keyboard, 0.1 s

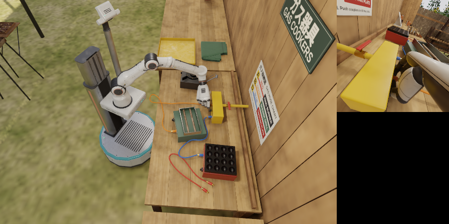R 312 1366 1093, 30 95 -13, -17 -8 -98, 2, tips 22 49 153, 26 81 156, 9 64 89, -15 61 79, -31 59 73. Base. Camera 2212, -2 80 60, 100 2 0

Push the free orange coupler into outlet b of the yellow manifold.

> a2 q1 x2
